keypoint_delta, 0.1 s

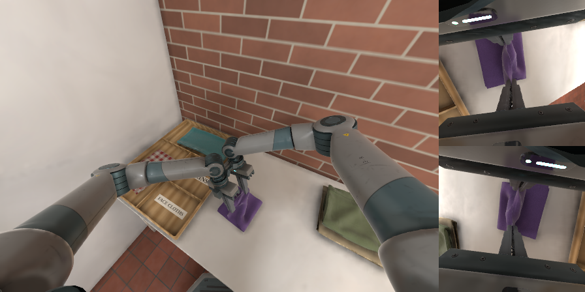R 125 702 389, 29 93 -23, -73 37 58, 3. L 54 701 299, 29 93 -23, 73 -36 -58, 3. Base. Head 2 45. Camera 1585, 0 71 70, 100 0 0

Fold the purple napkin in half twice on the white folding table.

R495510504503497497497501502 L494512503499499501505496496 B500500500
